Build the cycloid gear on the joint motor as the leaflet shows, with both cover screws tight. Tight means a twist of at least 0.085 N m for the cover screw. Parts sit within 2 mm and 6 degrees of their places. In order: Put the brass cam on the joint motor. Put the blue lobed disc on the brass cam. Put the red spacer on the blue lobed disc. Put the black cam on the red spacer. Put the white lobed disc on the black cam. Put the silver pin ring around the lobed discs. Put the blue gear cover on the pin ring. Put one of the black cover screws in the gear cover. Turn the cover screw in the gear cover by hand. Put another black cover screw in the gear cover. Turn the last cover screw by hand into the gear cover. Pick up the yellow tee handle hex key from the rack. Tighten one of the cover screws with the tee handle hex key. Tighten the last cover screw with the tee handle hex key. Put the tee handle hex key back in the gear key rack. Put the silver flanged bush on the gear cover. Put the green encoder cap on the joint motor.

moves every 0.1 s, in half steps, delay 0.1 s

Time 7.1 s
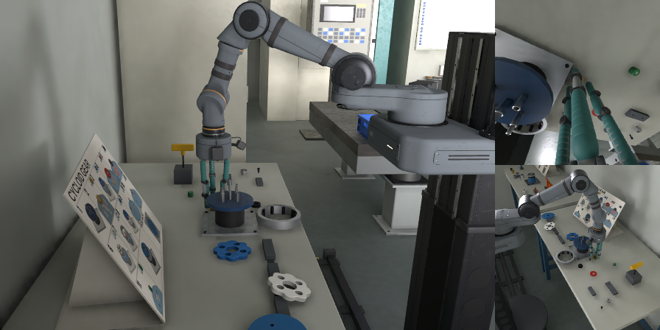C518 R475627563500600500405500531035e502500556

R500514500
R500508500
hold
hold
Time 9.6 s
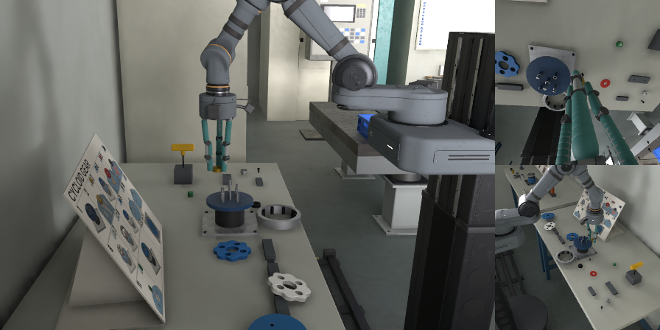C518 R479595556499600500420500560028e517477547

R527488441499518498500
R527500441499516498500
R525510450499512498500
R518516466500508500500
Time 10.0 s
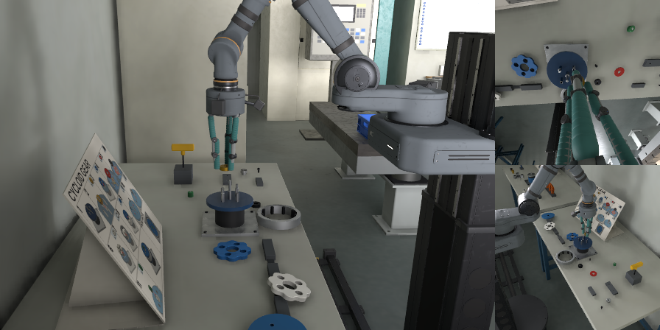C518 R485592543500600500430500572028e522472538

R508518483500504500500
R502516495
R500510500
hold
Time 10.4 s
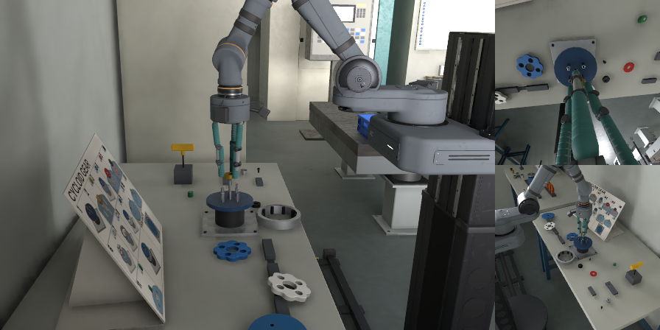C518 R487595539500600500433500574028e521473535

hold
hold
R498504501
R498510501
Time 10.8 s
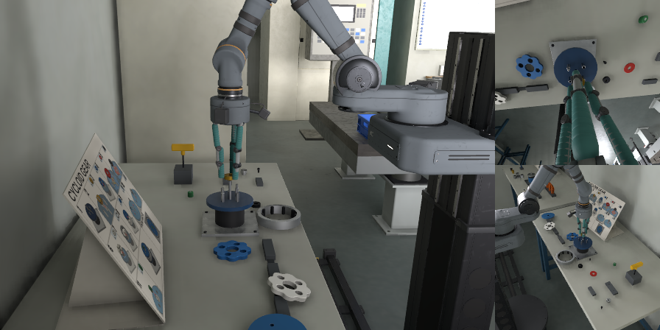C518 R487596539500600500433500574028e521473535

R500516500
R499520498
R497520499
R496516502
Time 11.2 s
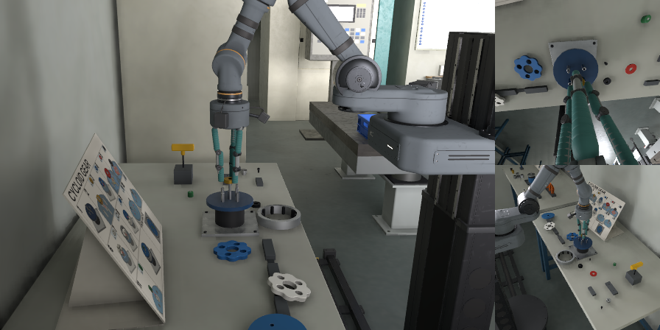C518 R487599539501600500433500574028e518475535

R498514501
R500512500
R500510500
R500508500
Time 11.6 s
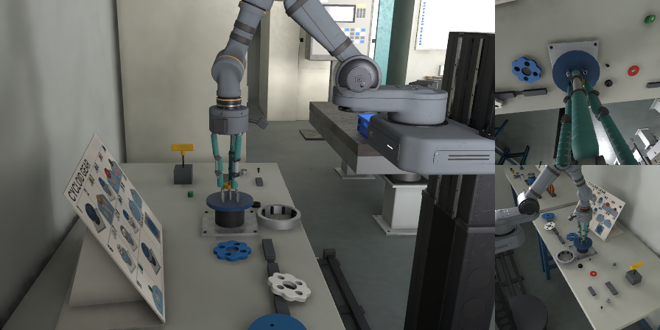C518 R486602539500600500433500574028e516477536

R500506500
hold
hold
hold
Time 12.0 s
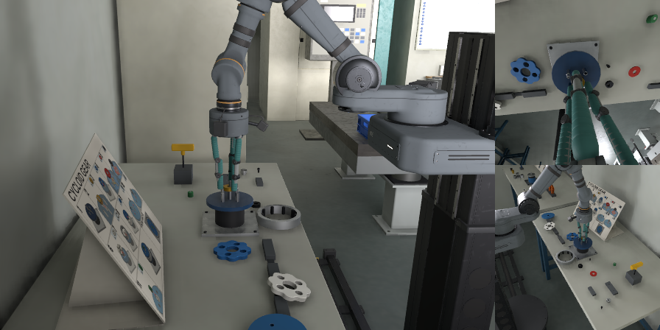C518 R486604539500600500433500574028e515478536

hold
R500502500
R502504499
R502506499
R500506500
R500504500
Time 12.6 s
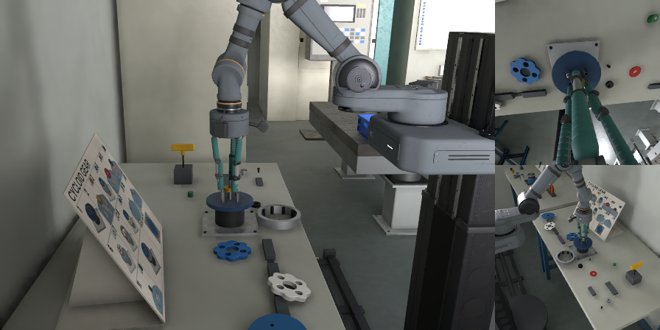C518 R487604539500600500433500574028e514478536

hold
hold
R500500500500500500515
R500500500500500500506
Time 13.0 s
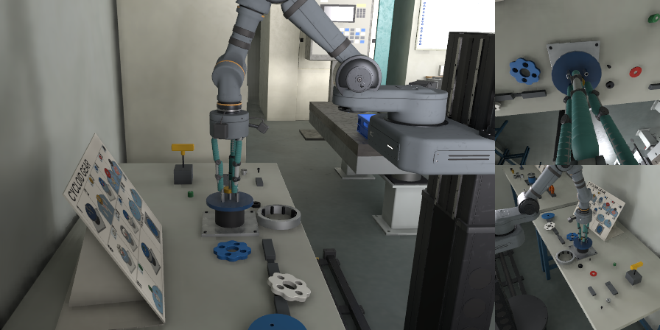C518 R487605539500600500433500574028e514479536

hold
hold
hold
hold
R502488499
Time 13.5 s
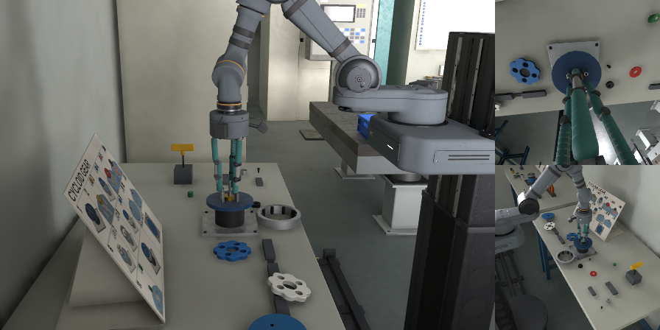C518 R487605539500600500433500574034e514479536

R501472497500502500540
R502454490500504500540
R504444479500508500540
R505452461500512500540
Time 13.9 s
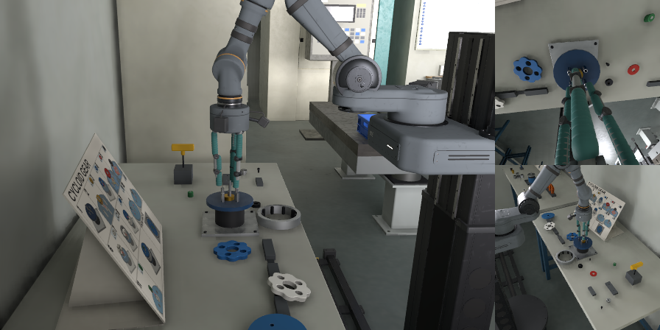C518 R487599538500600500434500575043e518475535

R505470446500514500540
R504494433499514498537
R504512427499514498500
R505520424500516500500
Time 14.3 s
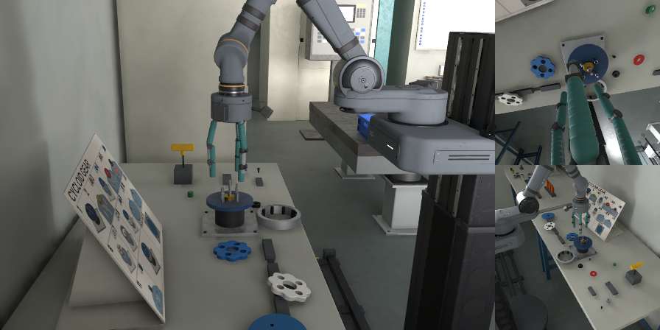C518 R488592529500600500440500580075e523471527

R507520425500516500500
R507518425500514500500
R504520427500512500500
R501532441500510500500
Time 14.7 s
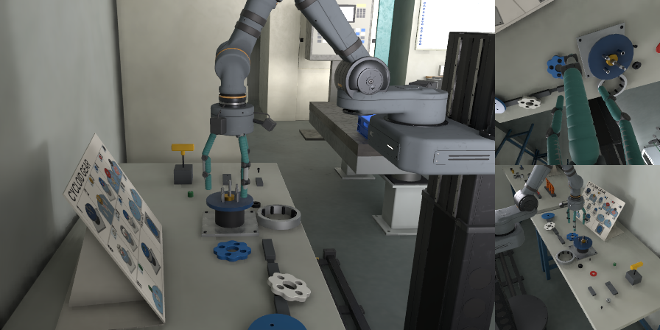C518 R489596513500600500450500587098e522474516

R499544457498508501500
R498556475498506501500
R499562487498506501500
R501566493
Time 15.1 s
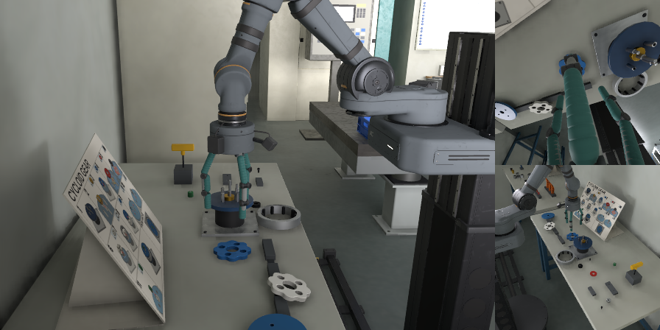C518 R489606501501600500457500590098e516480507

R501566493498504501500
R502560495
R499552498
R500544500501500502500
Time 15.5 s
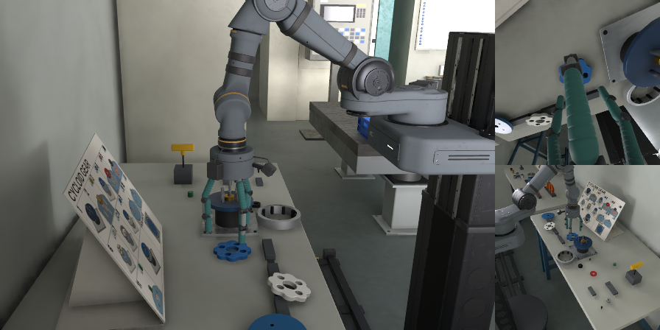C518 R490620500501600500460501592098e508490504

R500540500
R499532498
R497524499
R500512500
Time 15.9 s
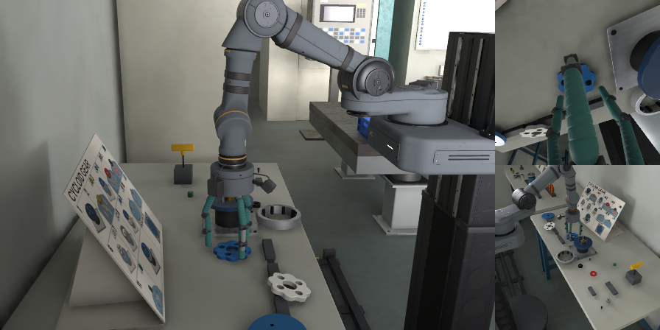C518 R489629499500600500460500592098e504498503

R500504500
hold
hold
R500500500500500500482
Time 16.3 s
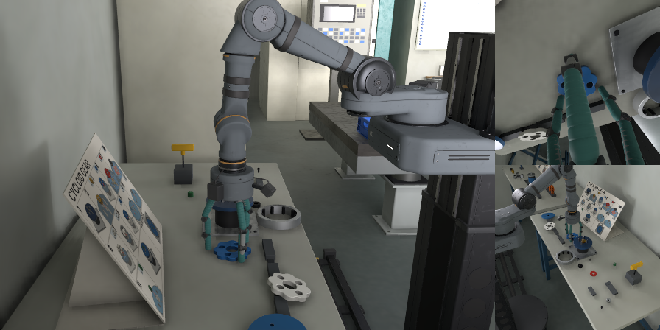C518 R489630499500600500460500592098e503499503

hold
hold
hold
hold
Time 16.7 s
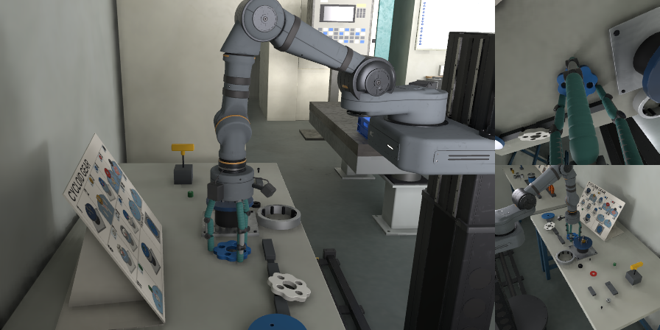C518 R489630499500600500460500592084e503499503

hold
R500500500500500500493
R500500500500500500504
hold
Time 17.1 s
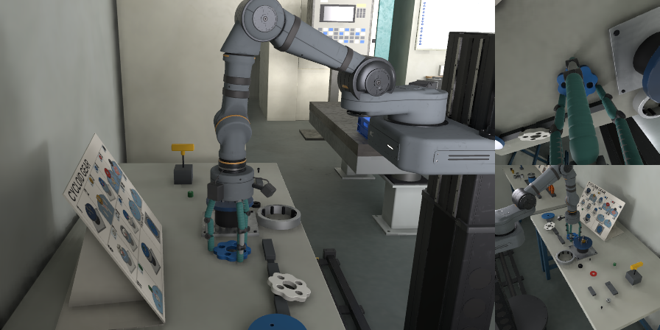C518 R489630499500600500460500592084e503499503

hold
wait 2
R500482500500502500500
R499462503500504500500
R501444502500506500500
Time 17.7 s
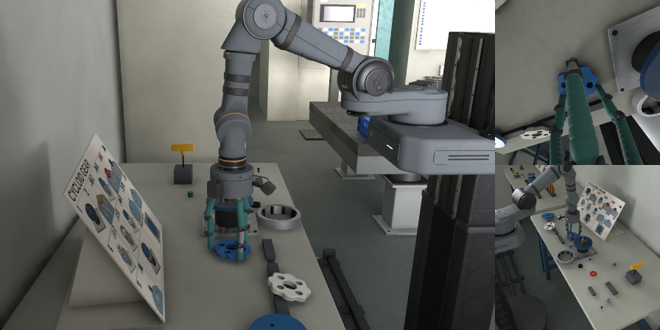C518 R489628499500600500461500592084e504498503

R502434504500508500500
R500428504499510498500
R499428509499510498500
R500432520499510498500
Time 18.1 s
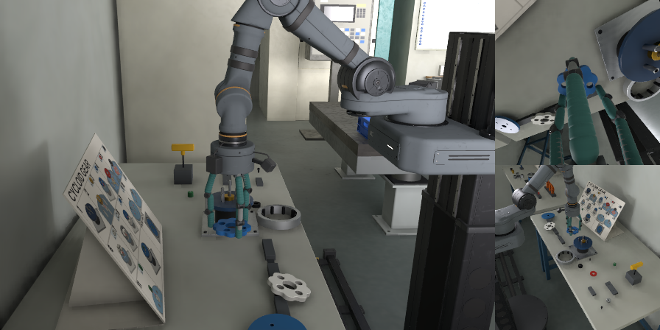C518 R489613500500600499467500594084e511486505

R500436530502512499500
R499438538502514499500
R498440542500514500500
R497456549499512498500
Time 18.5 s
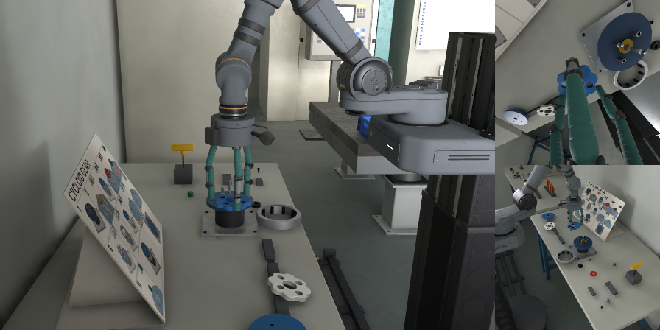C518 R489599507500600500475500597084e519476511

R497476554501512497500
R495492559502512499500
R494500563500510500500
R495502565500510500500
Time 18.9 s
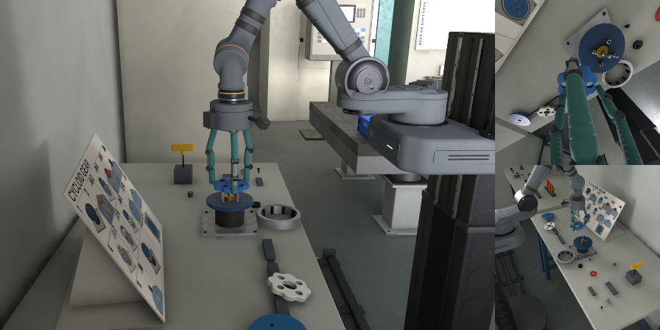C518 R488595519500600500484500599084e523472519

R495502565500510500500
R495502565500510500500
R496502562503510501500
R496506552503508501500
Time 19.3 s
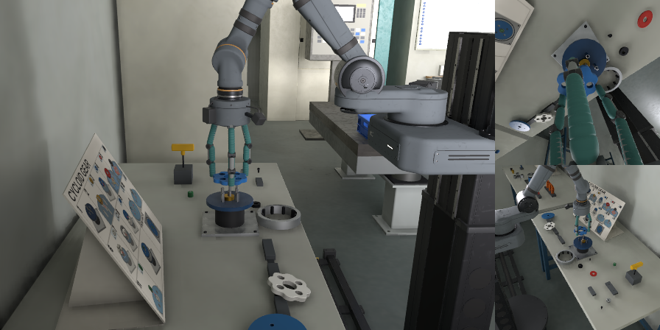C518 R487595531500600499490501599084e521473529

R498514536500506500500
R499522518
R501528506
R502524499
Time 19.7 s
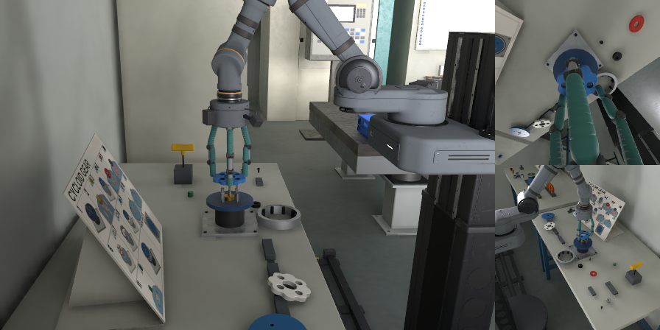C518 R487599539500600499495501600084e519475535

R501518497
hold
R500502500
hold
